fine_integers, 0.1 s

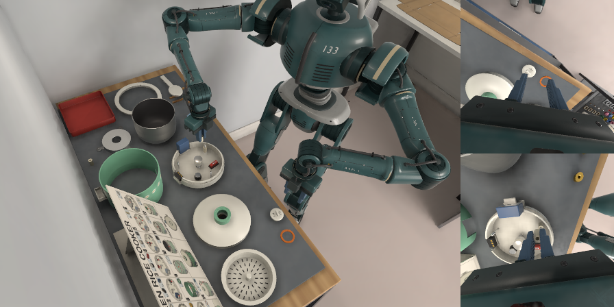R 418 -196 103, -1 0 -100, -100 0 1, 12. L 416 202 143, 0 0 -100, 0 100 0, 40. Base. Camera 982 366 1046, -49 -36 -79, -65 76 5
41787,-19563,10335,22192,-22132,-79,1195,41565,20238,14271,-28,31388,16,4037,0,0,0

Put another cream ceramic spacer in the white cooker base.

45266,-14053,10863,22227,-22182,-52,37,41551,20232,14258,-26,31375,6,4037,-7,-4,-1
